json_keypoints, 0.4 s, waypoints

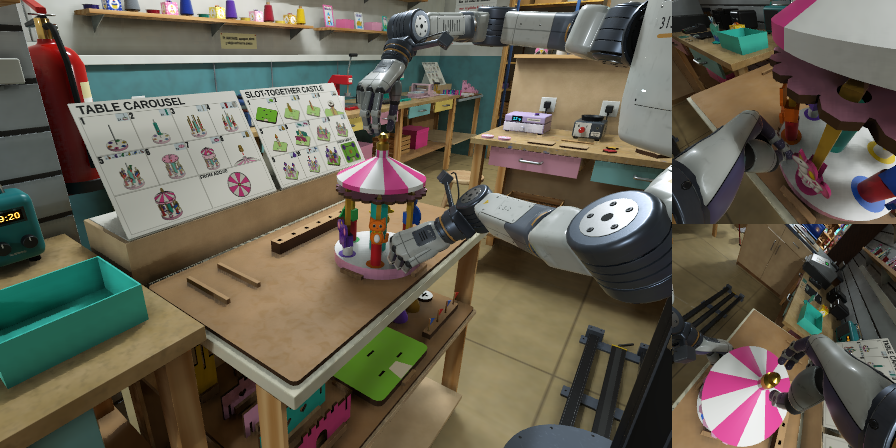R 536 -253 326, -1 0 -100, 68 74 0, 41, tips 15 19 125, 24 75 125, 6 75 125, -10 40 66, -21 39 59. L 504 -162 51, 19 -54 -82, -95 -33 0, 0, tips 9 -51 121, 19 -42 122, 6 -46 63, -10 -43 56, -22 -42 51. Base. Camera 658 624 471, -2 -92 -39, -100 2 0
{"right": {"points": [536.3, -253.1, 446.4, 514.8, -275.1, 326.4, 556.3, -230.0, 326.3], "thumb": [14.8, 18.8, 124.5], "index": [23.5, 75.4, 125.4], "middle": [6.0, 74.9, 124.9], "ring": [-9.6, 40.1, 65.8], "little": [-21.5, 38.8, 59.1]}, "left": {"points": [481.4, -96.8, 149.3, 494.7, -165.0, 51.0, 513.6, -158.5, 51.1], "thumb": [8.8, -51.4, 121.0], "index": [18.9, -42.4, 122.2], "middle": [6.3, -45.6, 62.9], "ring": [-9.8, -43.3, 56.1], "little": [-21.9, -42.2, 51.2]}, "base": [0.0, 0.0, 0.000]}

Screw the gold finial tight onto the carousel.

{"right": {"points": [535.5, -250.4, 416.6, 514.4, -271.9, 296.5, 555.9, -226.8, 296.7], "thumb": [14.9, 18.6, 124.5], "index": [23.5, 74.9, 125.3], "ring": [-9.7, 39.9, 65.0], "little": [-21.3, 38.8, 59.3]}, "left": {"points": [480.6, -97.4, 150.0, 494.2, -165.5, 51.7, 513.1, -159.0, 51.7], "thumb": [16.7, -58.5, 118.8], "index": [19.4, -36.2, 119.3], "middle": [6.4, -44.7, 62.8], "ring": [-10.0, -43.1, 56.3], "little": [-21.6, -41.9, 51.6]}, "base": [0.0, -0.1, 0.000]}
